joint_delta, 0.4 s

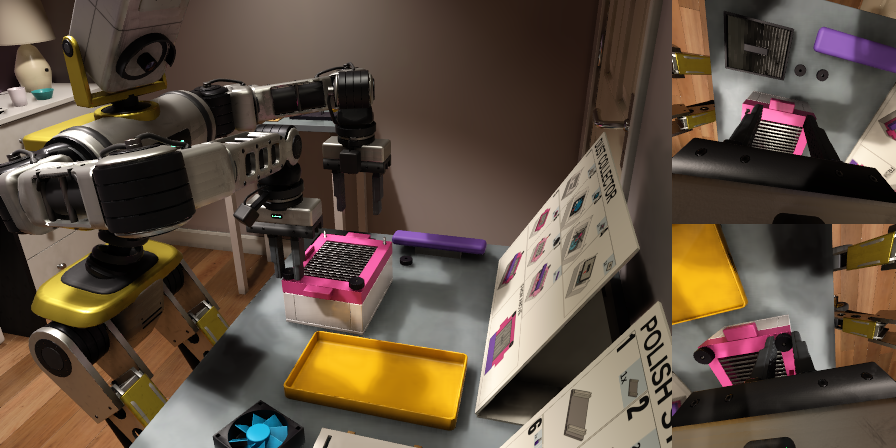R joints 104 21 -99 118 -80 81 1, 325 -26 897, 0 0 -100, -100 -5 0, 22. L joints 91 45 -78 116 -84 101 163, 381 157 940, 0 0 -100, 100 1 0, 58. Torso joints 329. Base. Camera 710 -734 1351, -35 83 -43, 93 36 -6

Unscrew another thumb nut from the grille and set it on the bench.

R490502510500494510359496 B500500500
